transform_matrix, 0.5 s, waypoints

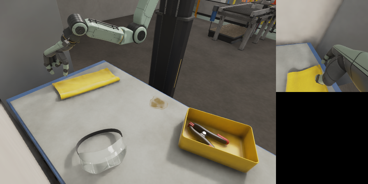R 685 -150 92, 12 7 -99, 56 -83 0, 31, tips 19 22 149, 20 91 150, 8 53 90, -13 48 80. Camera 921 573 525, -60 -49 -64, -67 74 5
matrix: 0.817 0.564 0.118 0.685 0.559 -0.826 0.075 -0.150 0.140 0.005 -0.990 0.092; gripper: 0.031; thumb: 0.019 0.022 0.149; index: 0.020 0.091 0.150; middle: 0.008 0.053 0.090; ring: -0.013 0.048 0.080

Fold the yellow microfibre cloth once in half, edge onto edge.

matrix: 0.423 0.905 0.053 0.603 0.898 -0.426 0.110 -0.136 0.122 0.001 -0.993 0.089; gripper: 0.030; index: 0.019 0.090 0.150
